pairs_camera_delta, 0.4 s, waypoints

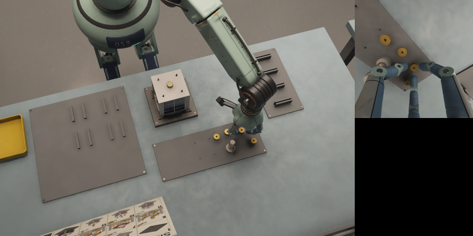R 209 32 1197, 0 41 91, 82 -52 23, 29, tips 0 -24 146, 19 11 146, -19 11 146. Base. Camera 1136, 0 -41 -91

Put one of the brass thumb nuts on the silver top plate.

position x=+1 y=+8 z=+16 rotation rx=-0.5 ry=+0.1 rz=+0.0 grip=+3 thumb thumb_x=+0 thumb_y=+0 thumb_z=+1 index index_x=+2 index_y=+1 index_z=+1 middle middle_x=-2 middle_y=+2 middle_z=+1 | base forward=+0 left=+0 turn_left=+0.0
